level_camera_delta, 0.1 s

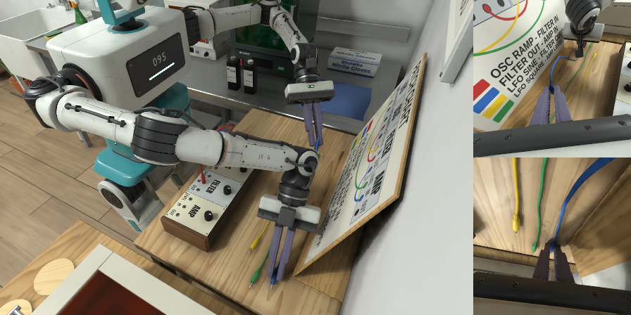R 61 640 290, -23 76 -60, 93 0 -36, 10. L 199 531 610, 8 63 -77, -99 0 -10, 10. Base. Camera 657, -3 69 72, 100 4 0

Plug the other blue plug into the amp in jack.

R500499500500500500490 L500499499500500500490 B500500500
